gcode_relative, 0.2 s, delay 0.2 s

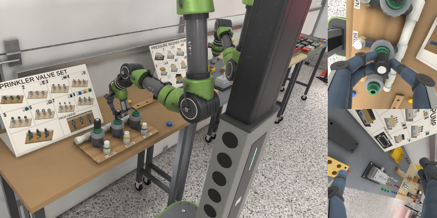R 389 -486 261, 53 -46 -71, 53 -47 70, 126, tips 0 -75 146, 12 74 147, -12 74 147. L 381 212 131, 0 0 -100, 99 13 0, 21, tips 0 20 145, 12 -18 146, -12 -18 146. Camera -433 893 792, 55 -67 -50, -73 -67 11

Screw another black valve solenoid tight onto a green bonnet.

T1 G91 G1 X-0.3 Y0.1 Z0.1
T2 G91 G1 X-0.3 Y0.0 Z0.1 A0.0 B0.0 C0.0 S31.7
T2 M100 (thumb) 0.0 3.8 0.2
T2 M100 (index) 0.0 -3.8 0.1
T2 M100 (middle) 0.0 -4.0 0.1
